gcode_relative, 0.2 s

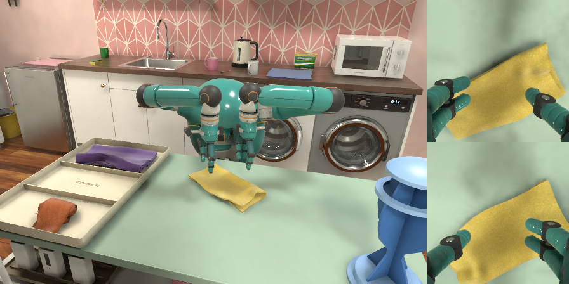R 527 81 903, 4 -1 -100, -88 -47 -3, 64, tips 0 -41 145, 12 40 147, -12 40 147. L 468 197 905, 4 -1 -100, 89 46 3, 64, tips 0 41 146, 12 -40 146, -12 -40 147. Base. Camera 1433 367 1408, -88 -26 -41, -29 96 1

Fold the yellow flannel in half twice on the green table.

T1 G91 G1 X6.7 Y7.1 Z-3.0 A-0.2 B0.8 C7.2 S64.1
T2 G91 G1 X-2.3 Y-9.2 Z-3.1 A0.1 B0.5 C7.2 S64.7
